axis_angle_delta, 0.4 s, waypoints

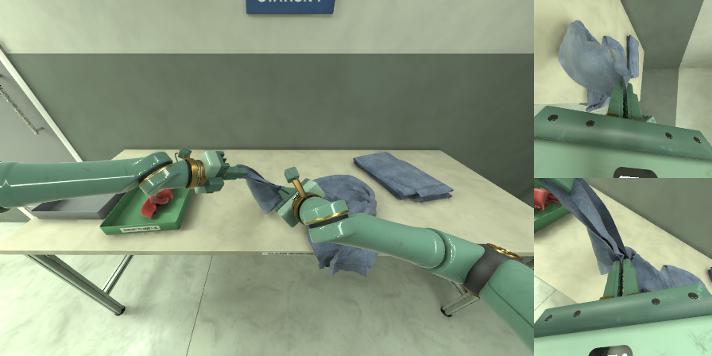R 536 -49 1050, 86 29 -43, 49 -72 49, 4. L 559 71 1101, 56 -73 -39, -9 -53 84, 3. Base. Head 0 37. Camera 151 0 1394, 80 0 -60, 0 -100 0

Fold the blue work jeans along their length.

right position: 0.0 0.6 1.4; rotation: -0.93 0.16 0.32 10.9; gripper: 0.6
left position: -1.1 1.7 -1.0; rotation: -0.43 0.89 0.16 3.6; gripper: 0.2
base: 0.0 0.0 0.0
head: -0.1 0.1
